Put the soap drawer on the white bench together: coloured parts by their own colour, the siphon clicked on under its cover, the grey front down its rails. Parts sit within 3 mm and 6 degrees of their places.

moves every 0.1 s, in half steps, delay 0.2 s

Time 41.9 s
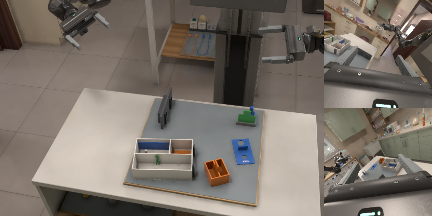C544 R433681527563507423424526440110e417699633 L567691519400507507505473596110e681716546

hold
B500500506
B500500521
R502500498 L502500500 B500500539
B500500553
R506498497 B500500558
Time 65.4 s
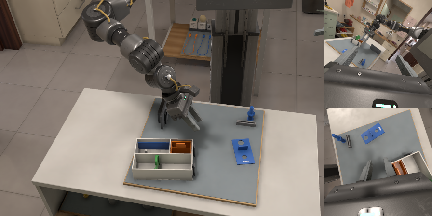C544 R518737477551585485469501405032e439669530 L615693515401507485484473595110e707703584

R593506572502540502500
R593506572503540504500
R593506572503540504500
R593506572503540504500
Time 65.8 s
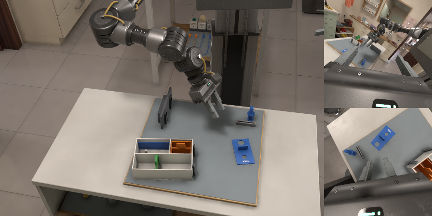C544 R536738491544586473445501416032e445674527 L615693515401507485484473595110e707702584

R592504571503540504500e655464425
R586504568503538504500e677426425
R566504551501530504500e662412442
R546504538501522504500e632430466
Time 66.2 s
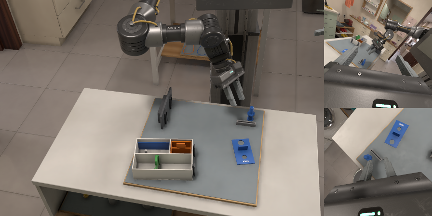C544 R553739505534587464426501433032e467674515 L615693515401507485484473595110e707702584

R522502520e574460484
hold
R496500501502502500500 L496500501
hold
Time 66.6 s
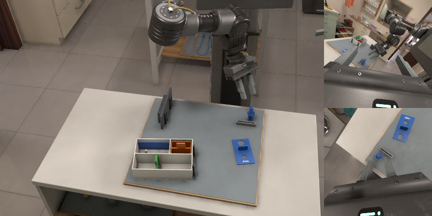C544 R561740511527588460418500443032e493661508 L616693515401507485484473595110e707702584

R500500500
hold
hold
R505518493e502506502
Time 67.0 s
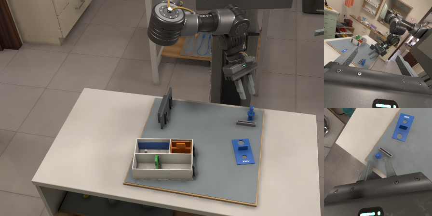C544 R561740511527588461418500443032e493660508 L615693515401507485484473595110e707702584

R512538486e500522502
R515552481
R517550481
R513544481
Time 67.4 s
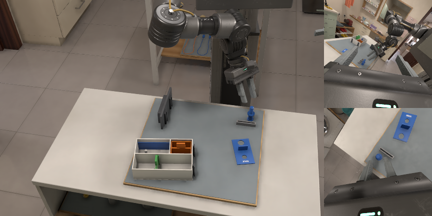C544 R563744510527588461418500443032e493662508 L615693515401507485484473595110e707702584

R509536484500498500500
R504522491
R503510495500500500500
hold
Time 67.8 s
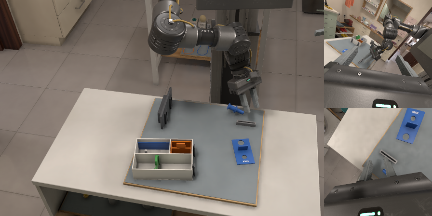C544 R565752506527588461418500443032e492670509 L615693515401507485484473595110e707702584

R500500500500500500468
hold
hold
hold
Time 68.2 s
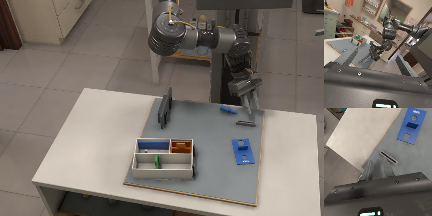C544 R565753506527588461418500443020e492671509 L616693515401507485484473595110e707702584

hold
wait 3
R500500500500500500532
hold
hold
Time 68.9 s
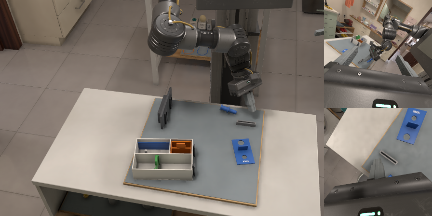C544 R565753506527588461418500443000e492671509 L615693515401507485484473595110e707702584

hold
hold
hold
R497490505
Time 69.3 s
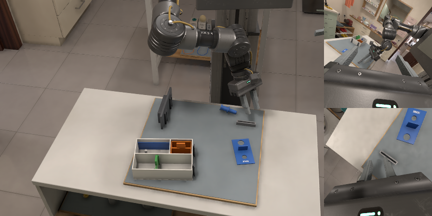C544 R565753506527588461418500443032e492671509 L615693515401507485484473595110e707702584

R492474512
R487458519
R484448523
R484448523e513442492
